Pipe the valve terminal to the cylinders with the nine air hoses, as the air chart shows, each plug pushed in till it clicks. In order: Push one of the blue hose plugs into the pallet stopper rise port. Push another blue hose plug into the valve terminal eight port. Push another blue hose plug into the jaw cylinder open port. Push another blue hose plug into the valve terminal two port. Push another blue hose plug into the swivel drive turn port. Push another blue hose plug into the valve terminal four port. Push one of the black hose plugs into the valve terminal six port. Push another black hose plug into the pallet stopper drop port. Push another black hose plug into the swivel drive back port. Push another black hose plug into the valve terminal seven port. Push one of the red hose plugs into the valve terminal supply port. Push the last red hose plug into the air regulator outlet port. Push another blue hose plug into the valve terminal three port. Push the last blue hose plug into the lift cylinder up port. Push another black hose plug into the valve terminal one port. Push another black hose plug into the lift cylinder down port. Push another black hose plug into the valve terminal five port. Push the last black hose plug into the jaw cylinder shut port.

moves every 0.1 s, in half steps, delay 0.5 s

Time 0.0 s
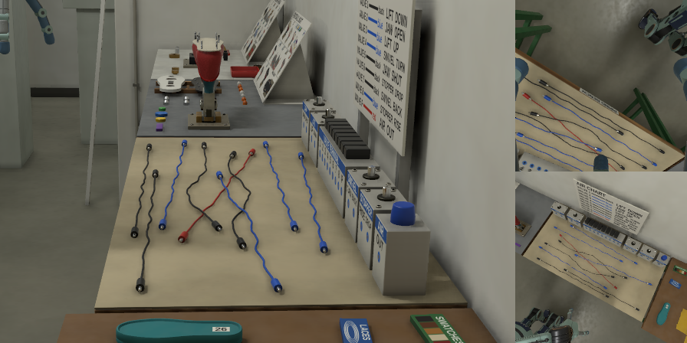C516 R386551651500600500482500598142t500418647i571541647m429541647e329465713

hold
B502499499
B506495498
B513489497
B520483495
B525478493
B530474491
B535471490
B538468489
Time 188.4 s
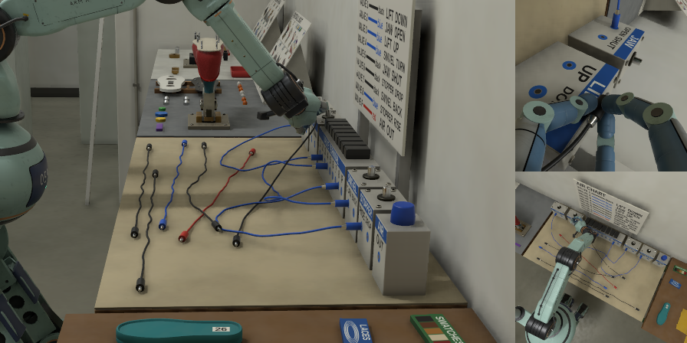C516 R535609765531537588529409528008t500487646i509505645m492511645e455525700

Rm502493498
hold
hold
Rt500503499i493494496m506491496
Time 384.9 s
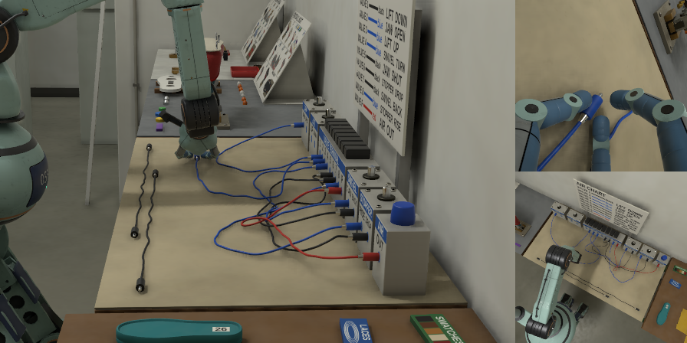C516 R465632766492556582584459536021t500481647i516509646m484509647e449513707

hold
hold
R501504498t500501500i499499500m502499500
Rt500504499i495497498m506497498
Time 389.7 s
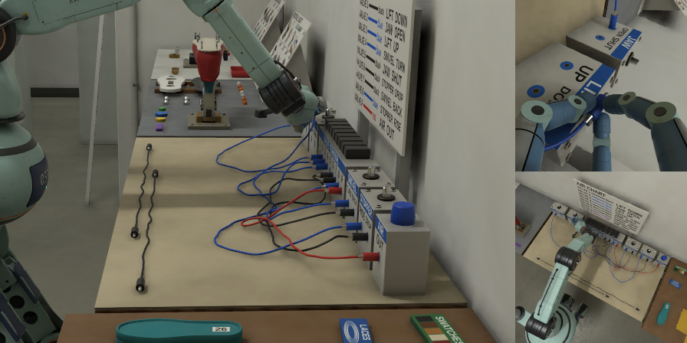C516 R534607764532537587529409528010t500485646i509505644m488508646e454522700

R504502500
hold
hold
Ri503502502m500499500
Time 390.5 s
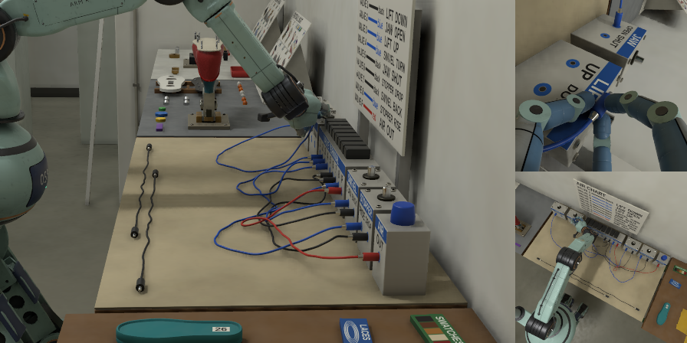C516 R535609764532537587529408528013t500484647i511506645m487509647e455525700

Ri498498499
hold
Rm502499499
hold
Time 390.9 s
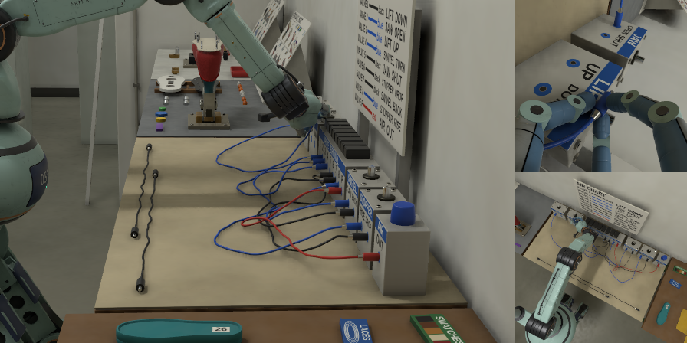C516 R536609764532537587529408528013t500485646i512507646m488507646e455525700

Rt500504498i496498498m504498498
Rt500507497i492495496m508495496
Rt500511494i487492492m513492492
Ri486492492m513492492
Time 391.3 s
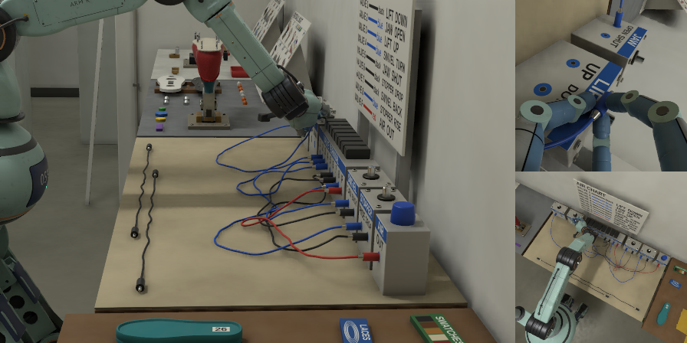C516 R535609764532537587529408528013t500485646i512507646m488507646e455525700

Rt500511494i485491491m514492492
Rt500512494i483490490m515490491
Rt500514493i482489488m517489489
Ri480489487m518488488
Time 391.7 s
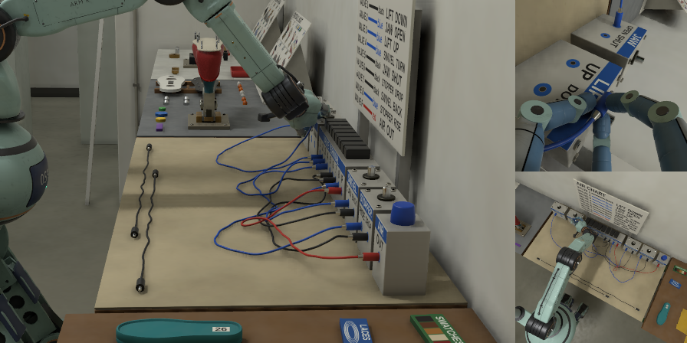C516 R535609764532537587529408528011t500486646i512507645m489507645e455525700

hold
hold
R501500498t500518490i476487483m522486484
R498500499t500519489i475486482m523485483
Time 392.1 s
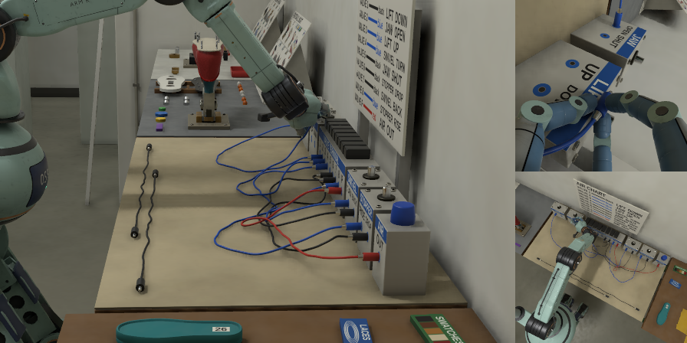C516 R535609764532537588529408528010t500487645i511507645m490507645e455525700

R498498499
R497498501
R497496501t500513493i482491488m517488489
R496496500i484492489m516489489
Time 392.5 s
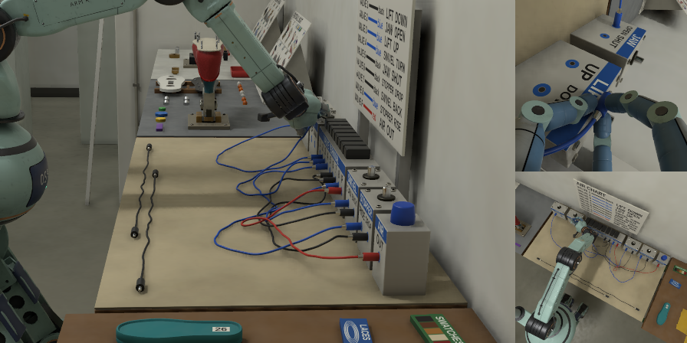C516 R535609764532537588529408528009t500487645i511506645m490507645e455525700

R491496499502502501500i484491490m517489489
R487494499503506502500
R477490502507512504500
R469486504509518508500
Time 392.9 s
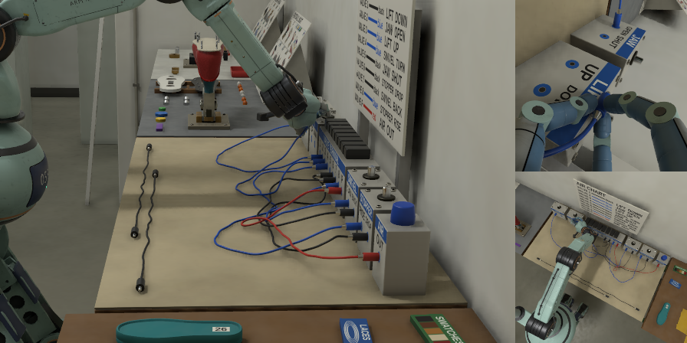C516 R535609764532537587529409528008t500487645i510506645m490507645e455524700

R467488508512524510500
R469490509515528510500
R474498512517530511500
R479504515517530511500
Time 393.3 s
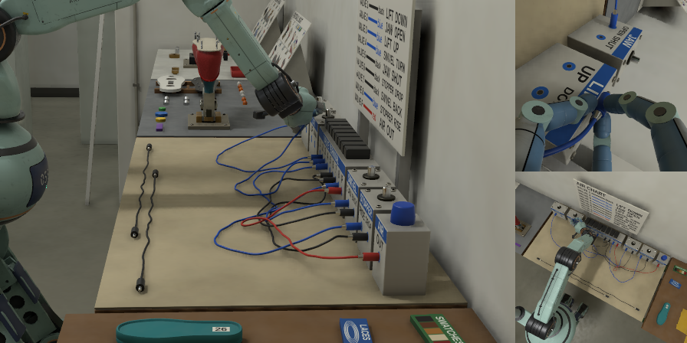C516 R532607764536535587532408524009t500487645i510506645m490507645e453519700

R482510517517530511500
R484514518516530512500
R484516518516528512500
R486516519517530511500
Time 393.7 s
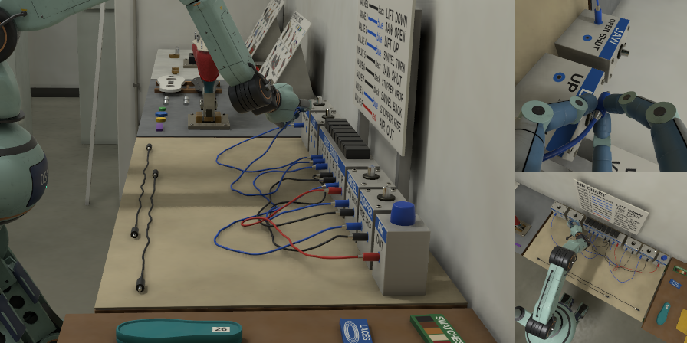C516 R525605766551529581542410506008t500487645i510506645m490507645e450513704

R489518517515530510500
R490520515515530510500t500516491i482490487m519487486
R491520514517530511500t500515492i483490488m518488487
R493520512517530511500t500517490i481489486m520486485
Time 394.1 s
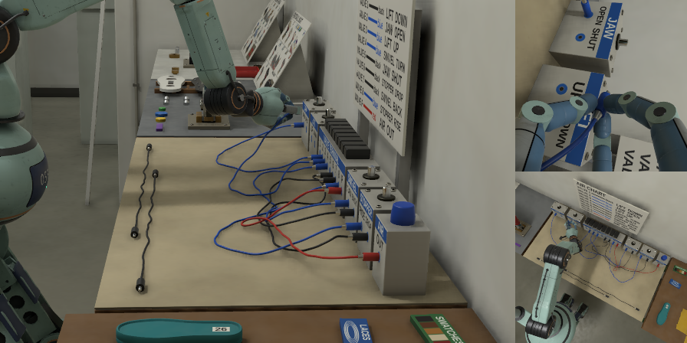C516 R522607769565525572549414484008t500487645i510506645m490507645e448513711

R494520510517532511500t500515492i483491489m518488488
R496518510517530511500t500517491i481489487m520486486
R499518509516530512500t500519489i479488484m523485483
R500518507516530512500t500517490i480489486m521485484
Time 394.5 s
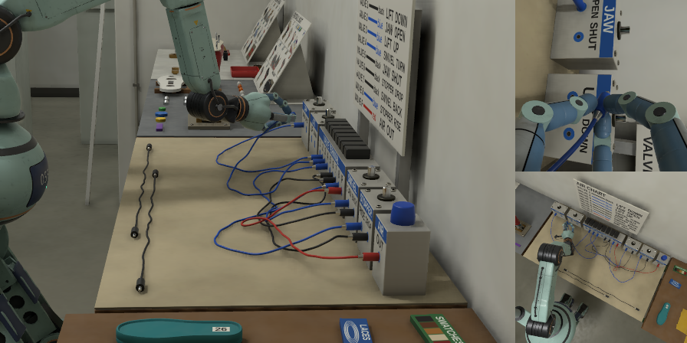C516 R520611772577522560550421466008t500487645i510506645m490507645e447515718

R502520508515530510500t500519489i479488485m522485483
R505520508515532510500i478488484m523484482
R506522506516530512500
R508524505516530512500t500518490i480489486m521485484
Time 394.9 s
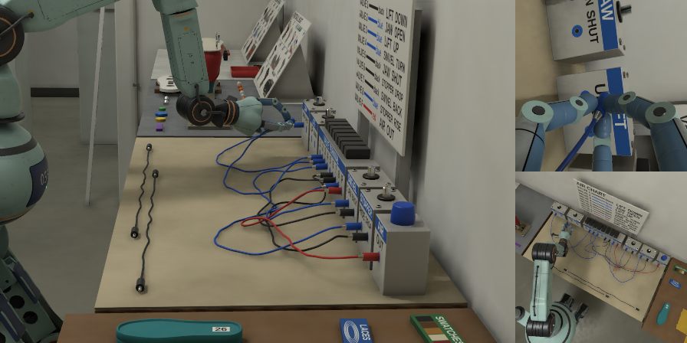C516 R520616774588523542545432442008t500487645i509505644m490507645e443519729

R516520505514526509500t500516491i482490488m519486486
R520518506512520507500t500518490i480489486m521485484
R521512504508514505500t500517491i482490488m519486486
R518508505502508504500t500514493i485492491m516487489
